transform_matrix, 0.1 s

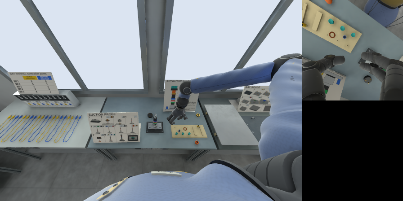R 551 -299 169, -1 2 -100, -30 95 2, 39, tips 0 -31 159, 15 30 160, -15 30 161. Base. Head -9 48. Camera 134 -20 947, 66 -10 -75, -16 -99 0
matrix: -0.953 -0.302 -0.006 0.551 -0.302 0.953 0.020 -0.299 0.000 0.021 -1.000 0.169; gripper: 0.039; thumb: 0.000 -0.031 0.159; index: 0.015 0.030 0.160; middle: -0.015 0.030 0.161
base: 0.000 0.000 0.000
head: -0.156 0.839

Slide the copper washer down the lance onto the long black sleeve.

matrix: -1.000 -0.018 -0.004 0.546 -0.018 1.000 0.014 -0.338 0.004 0.014 -1.000 0.130; thumb: 0.000 -0.032 0.159
